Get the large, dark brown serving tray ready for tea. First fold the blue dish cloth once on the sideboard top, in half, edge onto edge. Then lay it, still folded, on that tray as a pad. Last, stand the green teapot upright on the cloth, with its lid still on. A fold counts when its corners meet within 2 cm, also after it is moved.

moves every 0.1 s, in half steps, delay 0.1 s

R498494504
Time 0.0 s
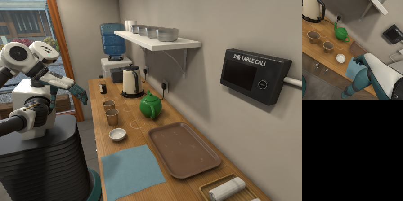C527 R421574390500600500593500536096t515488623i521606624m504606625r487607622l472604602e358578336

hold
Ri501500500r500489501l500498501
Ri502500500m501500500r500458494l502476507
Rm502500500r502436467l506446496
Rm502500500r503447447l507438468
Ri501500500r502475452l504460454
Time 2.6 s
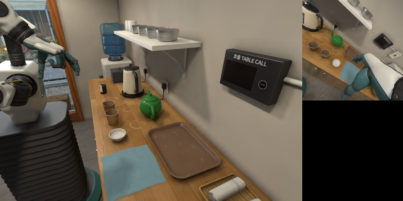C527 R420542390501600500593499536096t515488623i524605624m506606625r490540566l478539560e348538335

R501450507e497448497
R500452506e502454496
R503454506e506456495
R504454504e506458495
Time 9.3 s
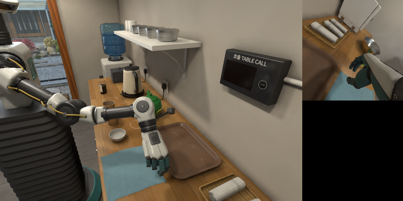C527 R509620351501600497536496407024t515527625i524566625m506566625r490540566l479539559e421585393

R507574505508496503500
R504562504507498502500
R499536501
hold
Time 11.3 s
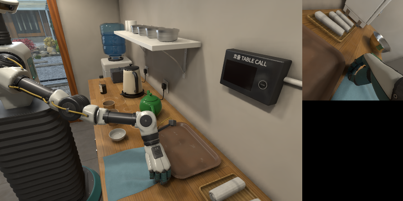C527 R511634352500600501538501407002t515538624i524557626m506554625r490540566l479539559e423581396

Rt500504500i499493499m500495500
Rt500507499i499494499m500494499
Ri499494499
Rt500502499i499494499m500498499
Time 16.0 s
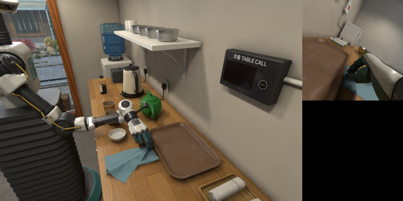C527 R499631390535585461532450420000t515540625i524551626m507552626r490543556l478541551e396615414

R498496510
hold
hold
hold
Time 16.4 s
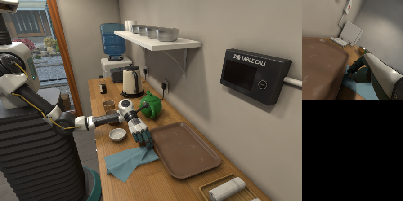C527 R499631391535585461532450420000t515540625i524551626m507552626r490543556l478541551e396615415

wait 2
Rt502513495i498497498m499495496r500499502l500499501
Rt501498498i500507500m499506498r500499503l501499503
Rt500488499i500515501m500513499r500498508l501498507
Rt500485500i500515501m500514500r500499505l501499505
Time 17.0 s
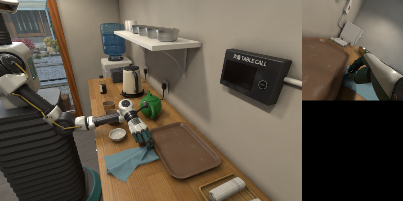C527 R499630391535585461532450420003t515539624i524557626m506557624r490541559l478540554e396615414

Ri499511500
Rt500495500i499504499m500504500r500500502l500500502
Ri500500499
Rm500499500r500500502
Rr500500502l501500501
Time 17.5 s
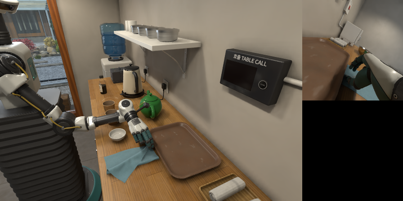C527 R499631391535585461533450420024t515527624i524567625m506566625r490541565l479539559e396615415

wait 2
R491490517r500499501
R485480528
R485462528
R488444511501500501500
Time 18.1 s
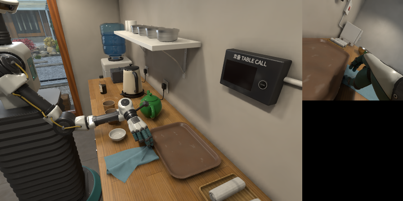C527 R497629395535585461533450420024t515527624i524566625m506566625r490540566l479539559e395615417

R486448473507498507500
R476464433512496513500
R471480404515494519500
R469488398516492520500
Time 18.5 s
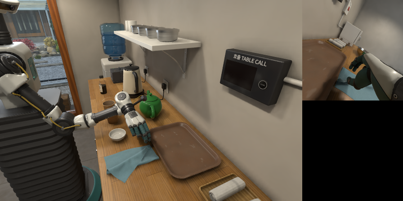C527 R494621387530589467537457418024t515527624i524566625m506566625r490540566l479539559e395615407

R469492398516492520500
R470492403518494519500
R471492401518494519500
R470492400516494520500
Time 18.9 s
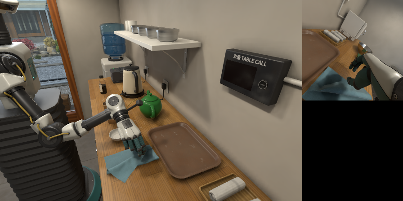C527 R488620367519596479546473416024t515527624i524566625m506566625r490540566l479539559e393611382

R469494398516494520500
R470494405516494518500
R480494440511496512500
R491494478
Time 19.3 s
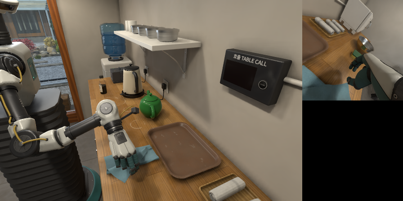C527 R482620348507599490552488416024t515527624i524566625m506566625r490540566l479539559e388597358

hold
hold
R500498503500500500500
R494506505501492501500
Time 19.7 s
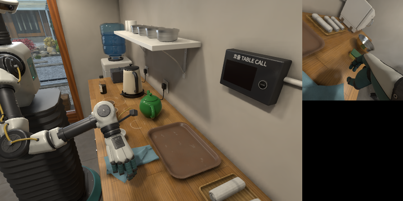C527 R481620347506599491553489416024t515527624i524566625m506566625r490540566l479539559e388597358

R484518512504480504500
R477530519508472506500
R474534522510468507500
R475536523510466507500
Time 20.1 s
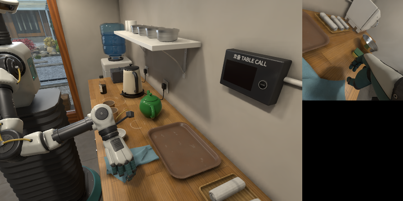C527 R478625349503600495564494424024t515527624i524566625m506566625r490540566l479539559e381591349

R478538523510468507500
R482536519507476507500
R490534512504486504500
R497524506
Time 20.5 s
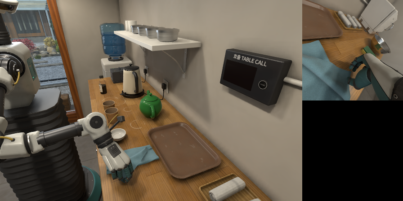C527 R474633353499600501578501437024t515527624i524566625m506566625r490540566l479539559e377586343

hold
hold
hold
Rt500504500i500496500m500496500
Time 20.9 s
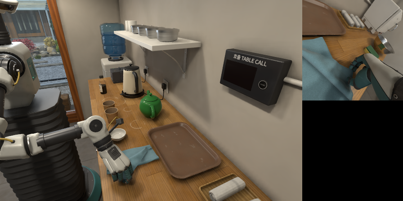C527 R474634354499600501579501438024t515527624i524566625m506565625r490540566l479539559e377587344

hold
Ri500496500
Rt500504500i500495500m500496500
Ri500495500m500496501
Rt500504501i500494500
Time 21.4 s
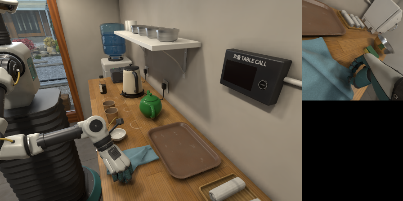C527 R474634353499600501579501438015t515531624i524563626m506560625r490540566l479539559e377587344

Rt500504500i500494499m500496500
Rt500505500i500493499m500495500
Rt500506500i500494500m500495500
Rm500496500
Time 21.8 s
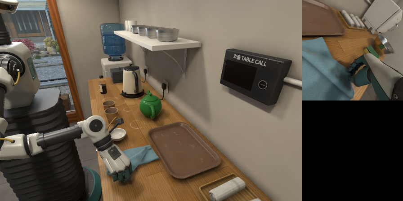C527 R474634354499600501579501439005t515535625i524556625m506555625r490540566l479539559e377587344

Rt501506499i499495500m500495500
Rt501508499i499494499m500495500
R499506499500500500500t500508499i500494499m500495500
Rt501507498i500498499m500498499
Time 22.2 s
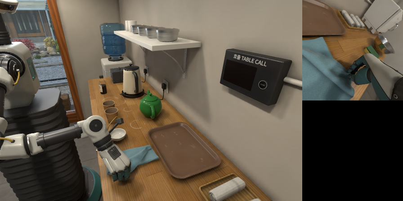C527 R474634354499600501579502439000t515537626i524551626m507551626r490540566l479539559e377586344

Rt501515495i498495498m499494497r500501498l500500499
Rt502522492i497492497m499490495r500500497l500500497
Rt502524492i497492497
Rr500500497
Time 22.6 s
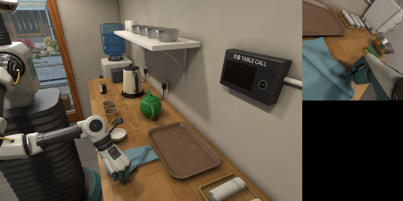C527 R474634354499600501579502439000t515537626i524548625m507550626r490540564l479539557e377586343

Rr500500497l501501498
Ri498491496l501501498
Rr500500497l501501498
Rl500500498
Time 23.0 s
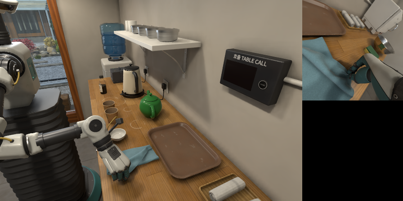C527 R474634354499600501579502439000t515538626i524549625m508551626r490540561l479540555e377586343

Rr500501497l500500498
Rt502523491l500500498
Rr500501498l500501498
R497500503499502499500r500501498
R494490505495506494500
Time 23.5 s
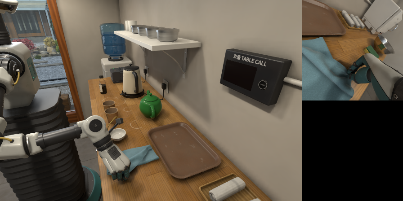C527 R474634354499600501579501439000t515538626i525548625m508551626r490541558l478541552e377586343

R491478511491510490500r500501499l500501499
R487466518488512484500r500501499
R479462525489516483500
R472462531491520481500r499501499
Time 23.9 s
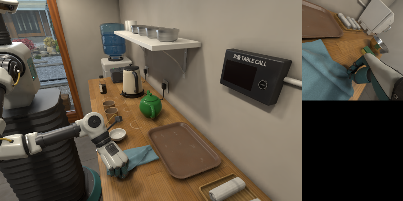C527 R472630355507600495575491434000t515538626i525548625m508551626r490542556l478542551e375586343

R469464537489524480500
R469466537489524480500
R476472530494520484500
R488484517
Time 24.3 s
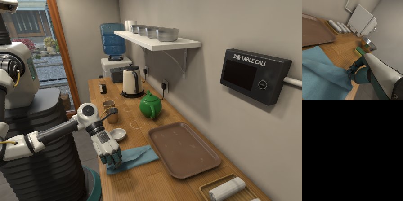C527 R467623362519597486561477424000t515538626i525548625m508551626r490543556l478542551e372599351

hold
hold
hold
hold
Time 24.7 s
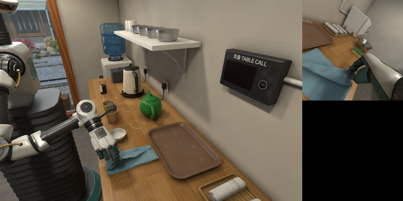C527 R466622363520597486559476423000t515538626i525548625m508551626r490543556l478542551e372600352

hold
hold
R500498503
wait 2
R498498504499502499500
R488502517495512491500
R476504530491522484500
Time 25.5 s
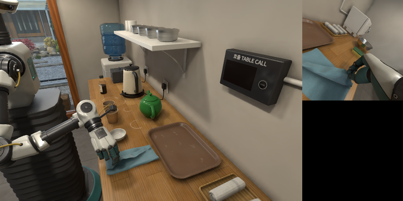C527 R466622363521597485558475422000t515538626i525548625m508551626r490543556l478542551e371604356

R466510543488526481500
R464514544487526480500
R466520540484520482500
R470526536484512485500
